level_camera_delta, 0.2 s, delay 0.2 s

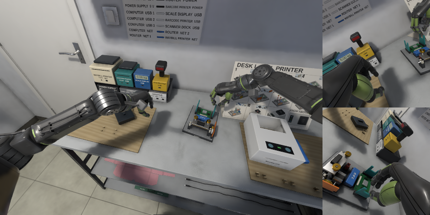R 284 446 501, -5 100 6, -87 -8 48, 10, tips 15 34 124, 24 59 125, 6 60 125, -10 40 65, -22 39 59. L -52 409 412, 31 94 15, -32 25 -91, 17, tips 15 -24 124, 15 -69 126, 6 -44 74, -10 -41 66, -21 -39 60. Base. Head 0 43. Camera 1381, 0 69 72, 100 0 0

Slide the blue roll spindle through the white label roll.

R514477489498522501501t500500500i500500500m500500500r500500500l500500500 L500500500t500500500i500500500m500501499l500500500 B500500500
